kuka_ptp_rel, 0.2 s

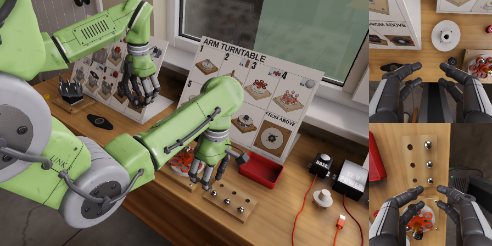R joints 2 -23 38 84 139 121 -47, 399 -209 846, 0 1 -100, -100 -6 0, 26, tips 19 -21 146, 18 21 147, -18 21 147, -18 -21 147. L joints -15 -20 58 67 130 134 -120, 448 102 927, 0 0 -100, 9 -100 0, 35, tips 19 26 147, 18 -26 147, -18 -26 147, -18 25 147. Torso joints 814. Base. Camera -8 -455 1389, 61 50 -62, 66 -75 4

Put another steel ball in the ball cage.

R: PTP_REL {A1 0.61, A2 1.24, A3 -2.53, A4 -1.34, A5 2.22, A6 -3.97, A7 1.60}
R: GRIP(25.8)
